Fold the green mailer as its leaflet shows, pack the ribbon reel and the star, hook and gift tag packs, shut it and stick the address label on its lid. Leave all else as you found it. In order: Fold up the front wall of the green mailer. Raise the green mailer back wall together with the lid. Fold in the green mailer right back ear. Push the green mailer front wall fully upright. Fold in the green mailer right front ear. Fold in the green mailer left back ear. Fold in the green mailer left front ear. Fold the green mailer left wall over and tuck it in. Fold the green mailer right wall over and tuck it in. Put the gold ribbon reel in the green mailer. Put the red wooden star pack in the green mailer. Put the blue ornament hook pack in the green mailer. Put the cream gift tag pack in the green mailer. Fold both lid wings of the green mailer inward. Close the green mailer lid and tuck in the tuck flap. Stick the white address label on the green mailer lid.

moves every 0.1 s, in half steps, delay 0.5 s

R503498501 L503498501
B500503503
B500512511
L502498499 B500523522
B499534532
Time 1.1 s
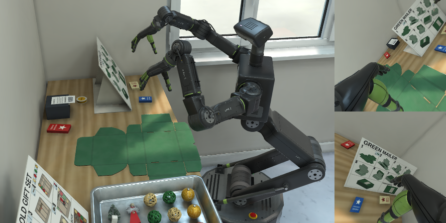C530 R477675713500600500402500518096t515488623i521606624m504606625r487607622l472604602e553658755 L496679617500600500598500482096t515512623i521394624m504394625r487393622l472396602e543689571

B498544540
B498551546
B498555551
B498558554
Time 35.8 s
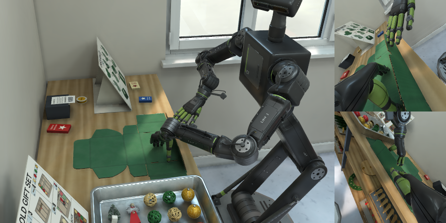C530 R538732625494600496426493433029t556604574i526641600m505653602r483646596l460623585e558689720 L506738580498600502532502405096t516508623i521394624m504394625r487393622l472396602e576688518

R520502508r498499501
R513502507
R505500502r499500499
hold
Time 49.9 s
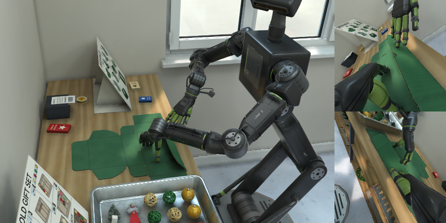C530 R531732627509599508428512431030t556604574i527640601m501656598r483642601l460623585e551686716 L494738580498600502532503405096t516512622i521394624m505393625r487393622l472396602e568686525

R529504508497500504500m502498502
R525504505m502499501
R518502504498500501500m502500501 Lm501509502
R511500504
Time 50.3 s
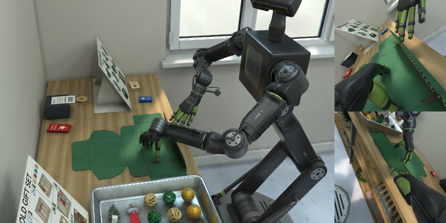C530 R537732629506600506428508432029t556604574i526640602m501655600r483642601l460623585e555686720 L494738580498600502532503405096t516511622i521394624m505394625r487393622l472396602e568686525

R504500500 Lt498495501
Lm501509502
hold
hold
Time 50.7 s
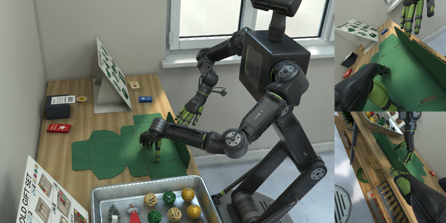C530 R543733631504600504427505431029t556604574i526640601m503653601r483642601l460623585e560687723 L494738581498600502532503405096t516511622i521394624m504394625r487393622l472396602e568686525

hold
hold
Lm501508502
hold
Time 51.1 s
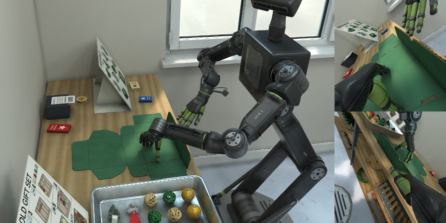C530 R545733631503600503427505431029t556604574i526641601m504654602r483642601l460623585e561687724 L494738581498600502532503405096t515511622i521394624m504394625r487393622l472396602e568686525

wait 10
R500492513498498501500e500480518 L509520496495498494500
R499482530496496502500 L510514497493496495500m500507502
R496472545495494503500 L508506498493494495500
R493476539496494502500 L506500499492492493500m500508502
R498488519 L505498497493492495500t501502501
Lt501504500
Lt501505500m500505501
Lm500504500
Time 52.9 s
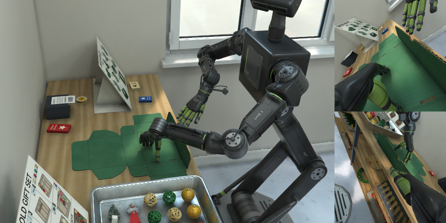C530 R544732634503600502429503430029t556604574i526641601m504654602r483642601l460623585e561683728 L495738581498600502533502406096t514510623i521394624m504394625r487393622l472396602e568686525

R502500499 Lm500503500
Lm500502500
Lt501501500i500498499m500496499
R502498499 Lt501507498i500492496m500492497r500498499
